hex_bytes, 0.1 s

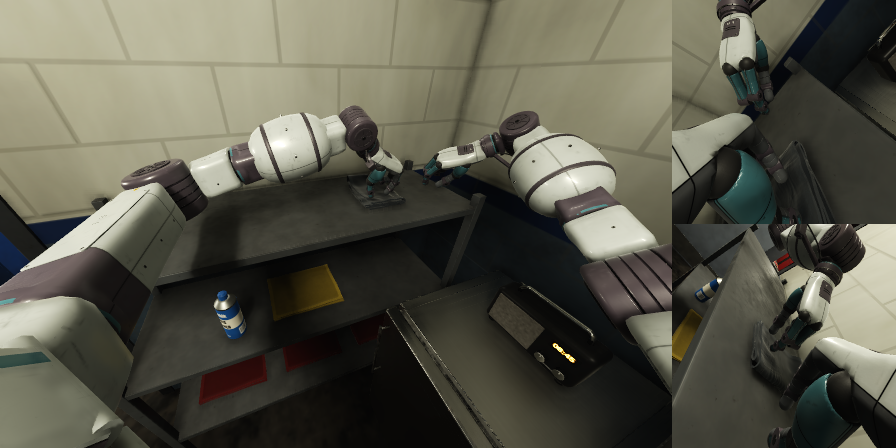R 331 295 719, -18 84 50, -98 -21 1, 13, tips 22 34 153, 23 81 155, 9 55 93. L 145 316 685, -10 94 32, -93 3 -36, 20, tips 22 -30 153, 23 -86 155, 9 -54 92. Head 25 33. Camera 1563, 0 54 84, 100 0 0

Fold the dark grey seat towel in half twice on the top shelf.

8007FE7FF800800800E47800800800800800800800800800819805843800800800D47800800800800800800800800800800800
